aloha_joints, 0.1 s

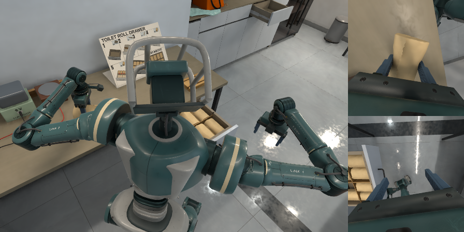R joints 94 80 -87 118 -90 94 58, 386 -367 941, 8 -3 -100, -34 -94 0, 98. L joints -56 58 72 130 84 -110 121, 213 476 915, 0 0 -100, -93 -37 0, 63. Torso joints 334. Base. Camera -387 -147 1727, 66 20 -72, 35 -93 7
[-0.976, 1.012, 1.263, 2.265, 1.463, -1.923, 2.118, 0.57, 1.645, 1.394, -1.519, 2.062, -1.572, 1.632, 1.018, 0.89, 0.334, 0.000, 0.000, 0.000]

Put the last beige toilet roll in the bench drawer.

[-0.969, 1.097, 1.221, 2.260, 1.486, -1.886, 2.150, 0.55, 1.648, 1.394, -1.516, 2.062, -1.569, 1.635, 1.018, 0.89, 0.333, 0.000, 0.000, 0.000]
